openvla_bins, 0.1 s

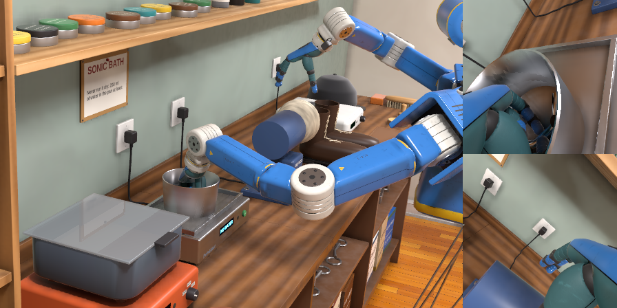R 192 -202 2084, -7 95 32, -87 -21 44, 96, tips 15 -12 123, 21 106 124, 4 106 125. L -98 146 1850, 4 99 14, 51 10 -85, 0, tips 18 -35 106, 19 -54 107, 7 -45 63. Camera 812, 7 -95 -32

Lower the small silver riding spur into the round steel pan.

128 128 128 128 128 128 255 128 128 128 128 128 128 128 128 128 128 128 128 128 128 128 0 128 132 130 127 125 130 128 128 128
